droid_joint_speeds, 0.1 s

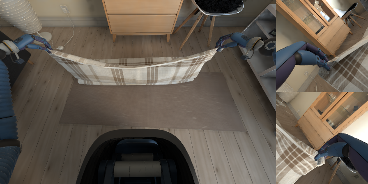R joints 47 75 -24 100 99 -26 -27, 815 -549 511, 41 20 -89, 79 42 45, 7, tips 14 29 145, 15 51 143, 5 52 141, -11 45 137. L joints 40 44 15 95 84 -59 -42, 817 591 508, 46 -26 -85, -73 44 -52, 8, tips 13 -22 145, 22 -45 143, 5 -45 143, -11 -44 138. Torso joints 23. Camera 277 -1 980, 42 -1 -91, -1 -100 0

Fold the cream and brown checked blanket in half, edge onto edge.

[0.01, 0.00, -0.02, 0.01, -0.02, -0.02, 0.00, 1.00, 0.000, 0.000, 0.000, 0.000, 0.000, 0.000, 0.000, 0.000, 0.000, 0.000, 0.000, 0.000, 0.02, 0.01, -0.02, -0.02, 0.01, -0.03, -0.02, 1.00, 0.000, 0.000, 0.000, 0.000, 0.000, 0.000, 0.000, 0.000, 0.000, 0.000, 0.000, 0.000, 0.000]
